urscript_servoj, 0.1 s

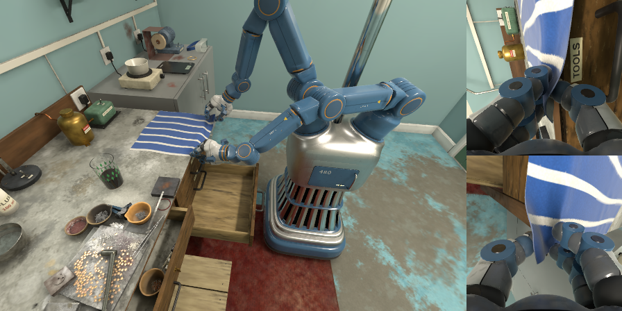R joints 68 4 -34 145 -35 -30 19, -14 -565 777, 10 -61 -79, 12 -78 61, 10, tips 0 -16 116, 15 18 118, -15 17 118. L joints -67 98 -14 45 -66 -42 56, 236 -574 771, -21 -94 -28, 6 27 -96, 0, tips 0 12 115, 17 0 116, -16 -2 117. Torso joints 15. Camera 831 -347 1342, -72 -10 -69, -14 99 1
servoj([1.1935, 0.0721, -0.5955, 2.5263, -0.6168, -0.5179, 0.3308]) # right
rq_move(232) # right
set_thumb([0.000, -0.016, 0.116]) # right
set_index([0.015, 0.018, 0.118]) # right
set_middle([-0.015, 0.017, 0.118]) # right
servoj([-1.1644, 1.7155, -0.2506, 0.7917, -1.1539, -0.7274, 0.9742]) # left
rq_move(255) # left
set_thumb([0.000, 0.012, 0.115]) # left
set_index([0.017, 0.000, 0.116]) # left
set_middle([-0.016, -0.002, 0.117]) # left
set_torso([0.015])

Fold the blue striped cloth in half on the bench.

servoj([1.1750, 0.0575, -0.5872, 2.5160, -0.5738, -0.4492, 0.3342]) # right
rq_move(255) # right
set_thumb([0.000, -0.010, 0.115]) # right
set_index([0.015, 0.011, 0.120]) # right
set_middle([-0.015, 0.009, 0.120]) # right
servoj([-1.1644, 1.7169, -0.2508, 0.7893, -1.1545, -0.7270, 0.9753]) # left
set_thumb([0.000, 0.006, 0.111]) # left
set_index([0.015, 0.004, 0.114]) # left
set_middle([-0.015, 0.003, 0.113]) # left
